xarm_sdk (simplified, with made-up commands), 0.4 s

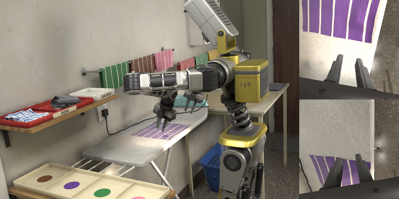R 378 -231 957, 38 7 -92, -91 -11 -39, 28. L 377 93 958, 38 -6 -92, -92 9 -39, 27. Base. Camera -519 1482 1513, 55 -80 -24, -84 -54 -10
right.set_servo_cartesian([378.4, -230.8, 956.8, -157.0, 1.2, -82.7])
right.set_gripper_position(214)
left.set_servo_cartesian([377.0, 92.6, 957.6, -157.3, -1.3, -96.2])
left.set_gripper_position(206)
base.move(0.0, 0.0, 0.0)

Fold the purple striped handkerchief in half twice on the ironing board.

right.set_servo_cartesian([405.4, -230.1, 967.0, -164.6, 1.2, -85.1])
left.set_servo_cartesian([404.7, 91.5, 967.9, -164.5, -1.0, -94.2])
left.set_gripper_position(229)
base.move(0.2, 0.0, 0.0)
